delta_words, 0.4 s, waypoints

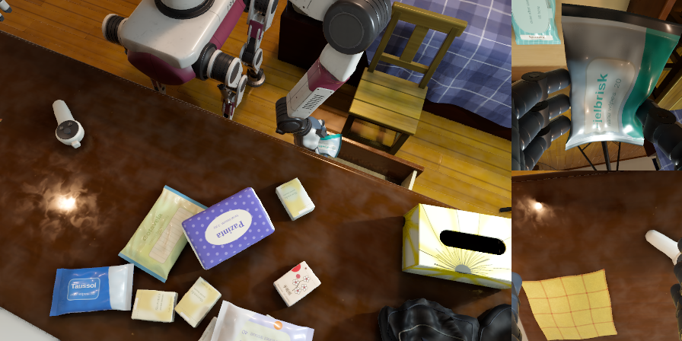R -555 487 562, -4 100 5, 91 6 -42, 126, tips 0 -75 145, 23 74 147, 0 74 147, -23 74 147. L 192 997 513, 48 88 6, 30 -22 93, 54, tips 0 42 145, 23 -30 147, 0 -30 147, -23 -30 147. Camera 1401, -1 92 40, 100 1 0

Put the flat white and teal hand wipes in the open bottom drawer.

R right 0 tipaway 0t500500500i500500500m500500500r500500500 L right 20 down 98 away 9 tipnear 2 cw 1 tipleft 1 close 15t500496500i500502500m500502500r500502500
